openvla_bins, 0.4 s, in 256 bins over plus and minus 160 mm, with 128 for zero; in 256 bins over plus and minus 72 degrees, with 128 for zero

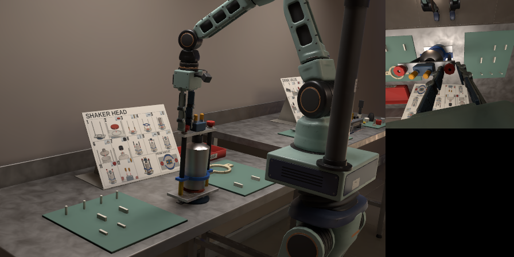R -25 -17 1602, -7 97 22, -46 17 -87, 38. Base. Camera 619, 7 -97 -22

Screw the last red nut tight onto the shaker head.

128 128 128 126 141 131 51 128 128 128
